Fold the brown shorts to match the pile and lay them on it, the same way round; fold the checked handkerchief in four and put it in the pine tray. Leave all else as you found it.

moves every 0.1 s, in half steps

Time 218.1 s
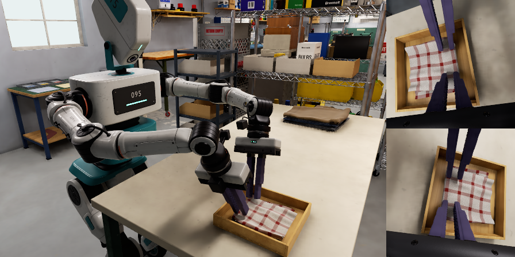C521 R529619407539590522578481440014e434570413 L541620422489589455421520558014e525563524

R494512504 L494512506
R496508504
hold
L498500500
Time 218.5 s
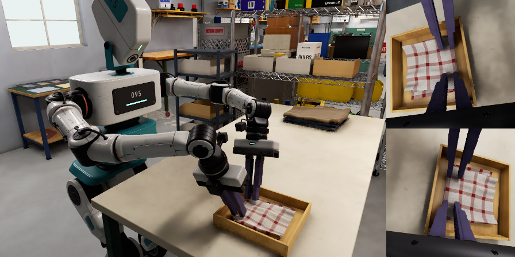C521 R528621407539590522578481440014e432571412 L540622422489589455421520558014e526563525

hold
hold
hold
R502502500 L500502500
R502504500 L502506498
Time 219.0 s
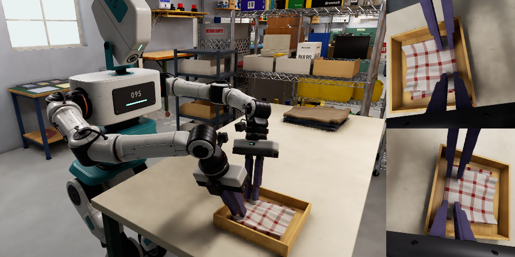C521 R528621408539590522578481440014e432571412 L540622422489589455421520558014e526564525

R502506500 L502508498
R500508498 L500506500
R500508498 L500506500
R500508498 L502508500
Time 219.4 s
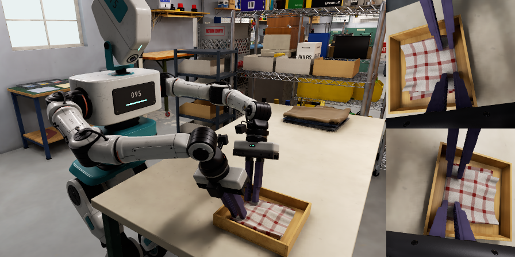C521 R528622407539590522578481440014e433572413 L540623422489589455421520558014e526564525

R502508500 L502508500
R502508500 L502508500
hold
L500510500
R500510500
R500510500500500502500
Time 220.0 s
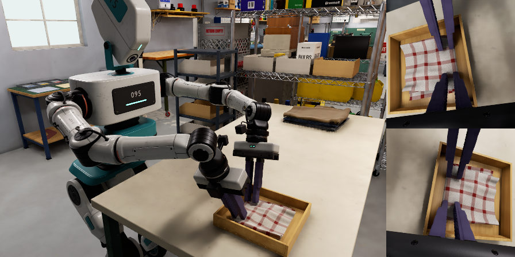C521 R529623407539589522578481440014e433572413 L540624422489588455421520558014e526565525

hold
hold
hold
R502492498 L502494500500498498500
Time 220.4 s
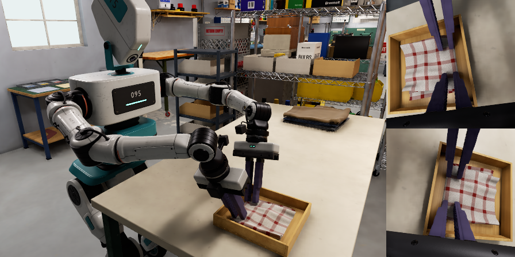C521 R529623407538590522578482440014e433572413 L540623422489588455421520558014e526565525

R502474498500498498500 L504476498
R508458495495498492500 L510460495496498494500
R512458493493500490500 L512456493493500490500
R510476495 L510474495
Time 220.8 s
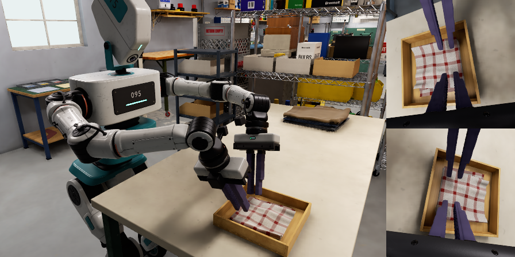C521 R530615406542588520577476441014e432569412 L543616421494587452422526557014e527561526

R504492498
hold
hold
R513490489493500492493 L513490489493500492493
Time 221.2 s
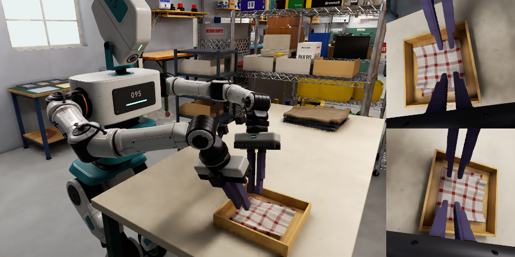C521 R530615406542588520577476441014e433569412 L543616421494587452422526557014e526561526

R526482476489500485500 L526482476489500485500
R536482469486500479500 L536480469486500479500
R543486465484500477500 L541484463484502477500
R553498462484500477500 L551494458482500477500
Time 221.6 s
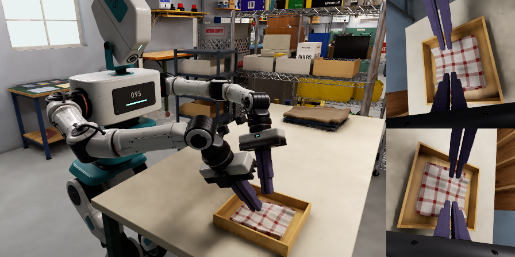C521 R539611399556582510572458445004e432569412 L551611413507581442428544553004e526560525

R557508462484500477500 L553506456484500479500
R548516466487500481500 L545516462487500481500
R534520473489502485500 L534520471489500485500
R521524482493502488500 L523522484491500491500
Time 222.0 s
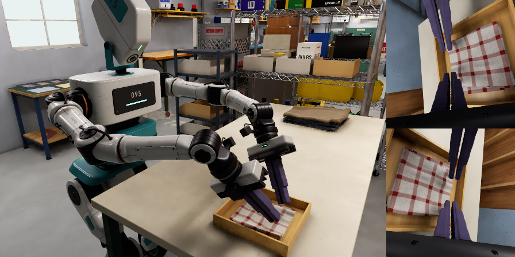C521 R548615392566575503565444449004e435572415 L560615406517574435434557549004e523564521

R511526489495500492500 L515524491494500494500
R503522492 L510522497498498496500
R501518492 L508518501
R500514494 L506512504
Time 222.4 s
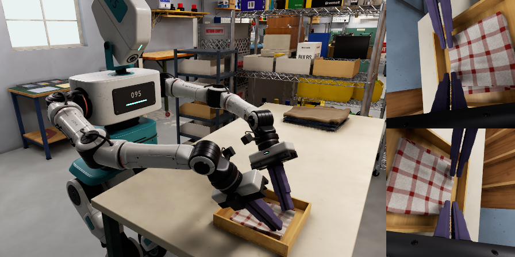C521 R549619390568573502564442450004e435574415 L563619406519573434435560548004e523566521

R498512494 L504512506
L502508504
hold
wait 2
R500502500 L500502498
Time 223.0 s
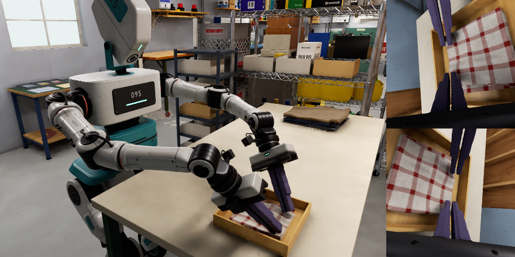C521 R549620390568573502564442450004e435575415 L563620406519573434435560547004e523567522

R502504498 L502504498
R504506498 L504504498
R504506500 L504504498
R502504498 L502504498
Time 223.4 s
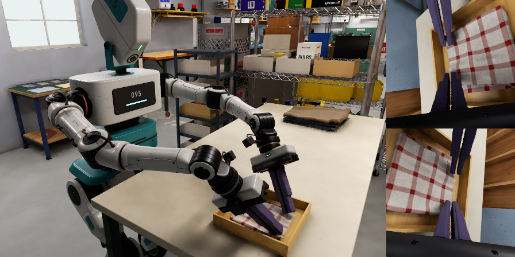C521 R550621389568573502564442450004e436575416 L563621406519573434435559548004e522568520

R502504498 L502504498
R502506498 L504506498
R502506498
R502506498 L502504498
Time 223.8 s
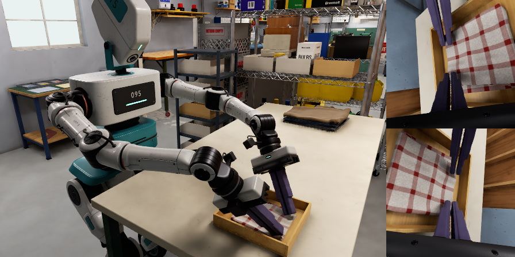C521 R550622389568573502564442450004e437575417 L564622406519573434435560547004e521568519

L504506498
hold
hold
L500506500500500500500
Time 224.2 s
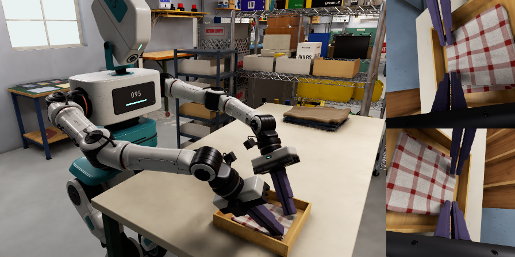C521 R550622389568573502564442450004e437575417 L564622405519573434435560547004e521569519

hold
hold
R498502500 L500500502
R496494500500500502500 L498492502
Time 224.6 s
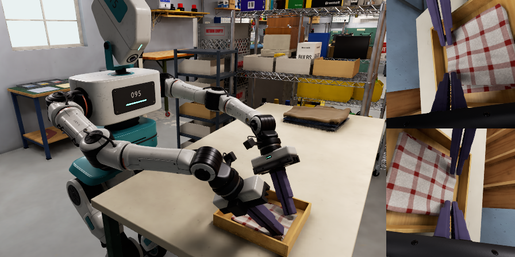C521 R550622389568573502564442450004e437575417 L564622405519573434435560547004e521569519

R494484500 L494480504
R490472505500502502500 L491468511502500502500
R481460509502502504500 L488458521502500504500
R471450512505500508500 L482450527504500506500
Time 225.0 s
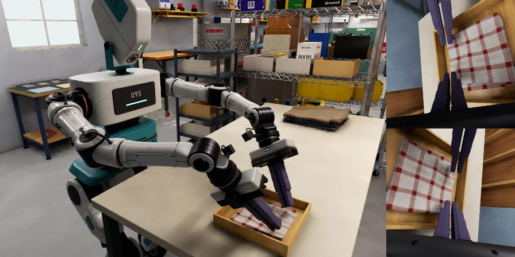C521 R547616390567575502565444449004e434573414 L562616408518573435434558548004e525565523

R459440515505500510500 L477444540507500510500
R451438520507500510500 L470440548507500512500
R441444520509500511500 L466444557509500511500
R437450521509498511500 L462450559509502511500
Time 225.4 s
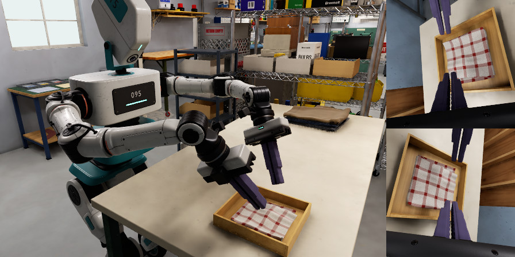C521 R539605393562578504568449447004e427567409 L557605416514577438431553550004e530557533

R435458521509498511500 L462460555509502511500
R443468520507500510500 L466470549507500510500
R465482515504500506500 L478482530504500506500
hold
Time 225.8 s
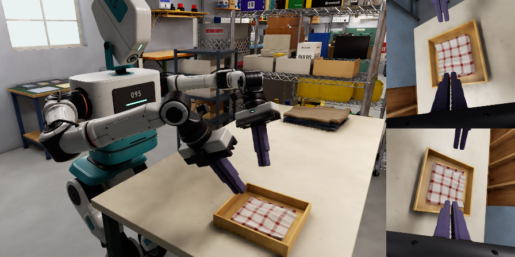C521 R526596398556582508571457444004e420564404 L550596428508581442428545552004e534552541

hold
hold
R484494507500500502540 L494496521502500502540
R467490515502500504540 L487492543504500504540
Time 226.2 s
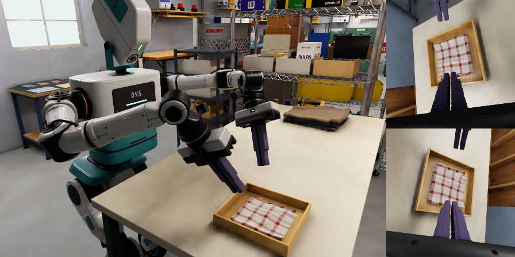C521 R525596398555583509572458444004e419564404 L549596429507582443427544553004e534552542

R455486521502500506540 L484486557504500504540
R452486524500500506540 L481484564506500504540
R446486526501500508540 L479484570506500504540
R440484527503500508540 L476484576508500503540
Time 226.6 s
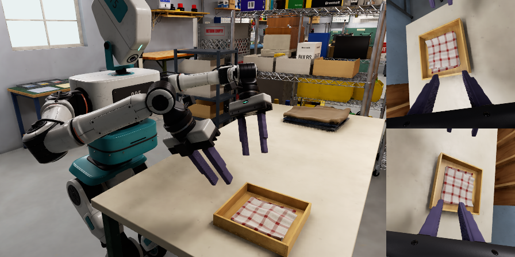C521 R514593403552585509573462444044e411563401 L545593443506584446426540554061e537550554

R434482529503500508540 L474484584508498505529
R432482531503502510527 L471482588508498505500
R432482533503502510500 L471480590508500505500
R430482533503500510500 L471480590510500505500e497484564
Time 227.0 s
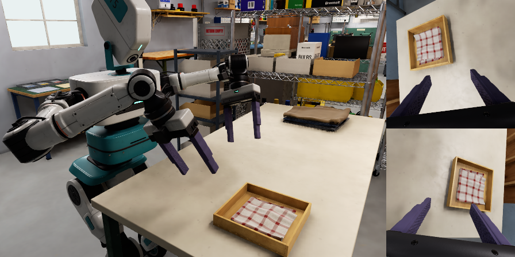C521 R499589410547588510574467442089e402562399 L539589462504587450425535555090e538548569

R430480531503500510500 L471480588510500505500
R430478531503500510500 L473480588510500505500
R434482531503500510500 L476482586510498505500
R438484527503500510500 L476484582508498505500
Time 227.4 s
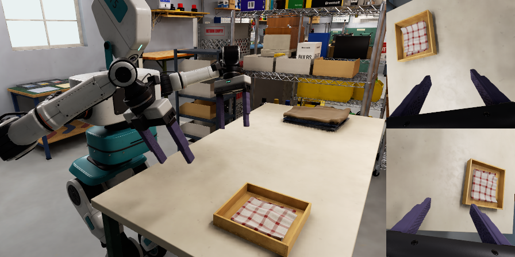C521 R484584417541590511576472441089e393560398 L533585481502590456423529557090e537546583

R444484524503500510500 L478486576508500505500
R448486524503500508500 L479488568508500505500
R453490522503500508500 L480488558506500504500
R459492517 L484490549506500504500
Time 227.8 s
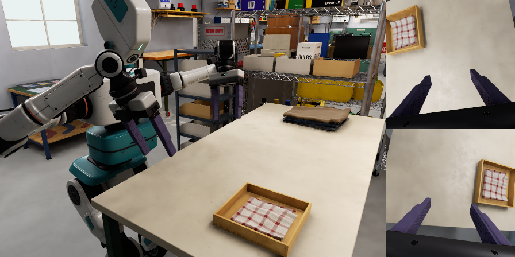C521 R473581422536592512577477440089e388558397 L528582496500592460422525557090e534547593

R479494512500500504500 L490496529
R492498505
L500500500
hold
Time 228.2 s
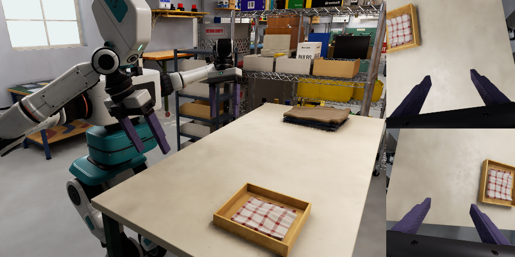C521 R470580423535593512577479440089e387558397 L527582500499592462422523558090e533547596

hold
hold
hold
hold
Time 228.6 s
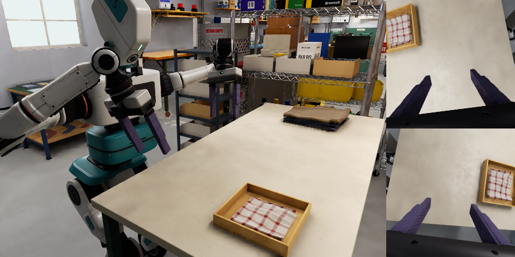C521 R470580423535593512577479440089e387558397 L527582500498592462422523558090e533547595

hold
hold
hold
hold
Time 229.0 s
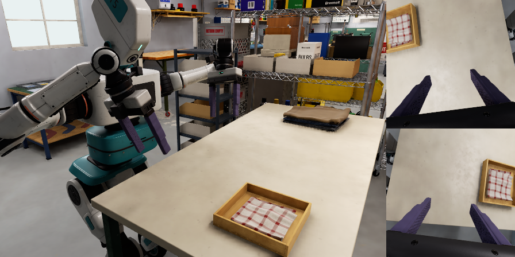C521 R470580423535593512577479440089e387558397 L527582500498592462422523558090e533547595

done
